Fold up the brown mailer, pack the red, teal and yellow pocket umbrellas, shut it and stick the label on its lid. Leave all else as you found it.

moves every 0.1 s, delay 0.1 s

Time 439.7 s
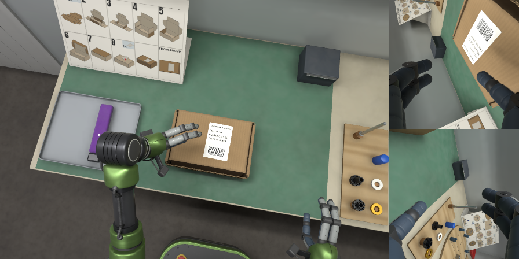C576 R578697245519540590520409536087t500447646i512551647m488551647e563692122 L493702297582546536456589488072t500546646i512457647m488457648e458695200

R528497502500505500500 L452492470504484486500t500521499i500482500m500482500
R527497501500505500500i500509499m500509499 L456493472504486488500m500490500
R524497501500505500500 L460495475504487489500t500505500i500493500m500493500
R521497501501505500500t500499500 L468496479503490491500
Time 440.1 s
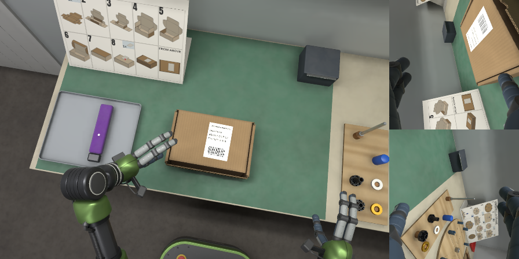C576 R587697246523540589522409535126t500426645i512571647m488571647e559693126 L477699288580531552473595486126t500574645i512430647m488430647e457698184

R517497500 L476496483502492493500
R511498499 L486497489502495496500
L493498495501497498500
hold
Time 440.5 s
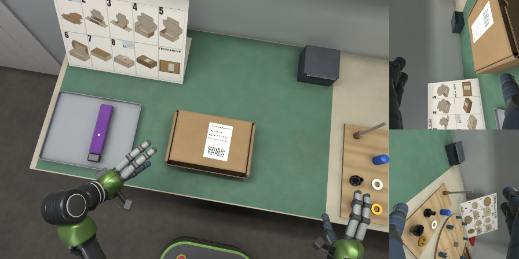C576 R593696246527539588524409534126t500425645i512574646m488574646e558694129 L468698283576522561483598486126t500575645i512426647m488426647e459698176

hold
hold
hold
hold
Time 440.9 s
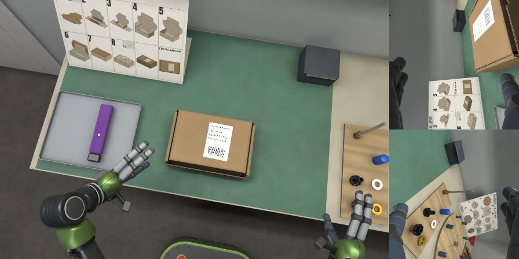C576 R594696246527539588524409534126t500425645i512574646m488574646e558694129 L467698282576521562483598487126t500575645i512426647m488426647e460698176

hold
hold
hold
hold
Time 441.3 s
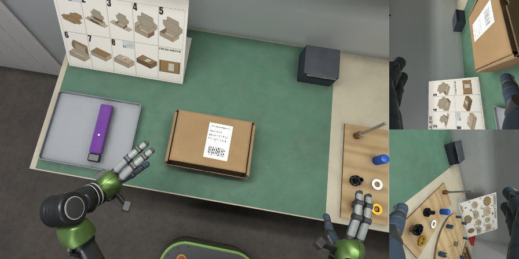C576 R594696246527539588524409534126t500425645i512574646m488574646e558694129 L467698282576521562483598486126t500575645i512426647m488426647e460698176

hold
hold
hold
hold
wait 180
done
